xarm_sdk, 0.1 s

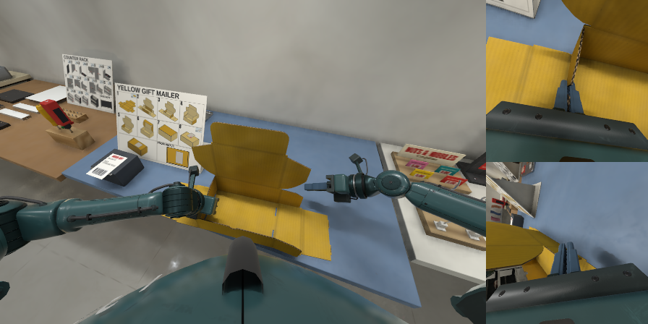R 452 -216 83, 40 70 -59, 29 -71 -65, 3. L 431 116 27, 51 -14 -85, -26 -97 0, 3. Base. Head 0 45. Camera 110 -1 540, 71 0 -71, 0 -100 0
right.set_servo_cartesian([452.1, -216.1, 82.9, -132.2, -29.1, -6.0])
right.set_gripper_position(24)
left.set_servo_cartesian([430.7, 116.4, 27.0, -180.0, -32.1, -14.9])
left.set_gripper_position(20)
base.move(0.0, 0.0, 0.0)
head.move(-0.1, 44.9)

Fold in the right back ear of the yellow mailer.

right.set_servo_cartesian([456.6, -193.7, 42.1, -129.8, -18.4, -19.0])
right.set_gripper_position(0)
left.set_servo_cartesian([430.5, 117.9, 22.0, -179.9, -32.7, -14.9])
left.set_gripper_position(0)
base.move(0.0, 0.1, 0.0)
head.move(-0.2, 44.9)
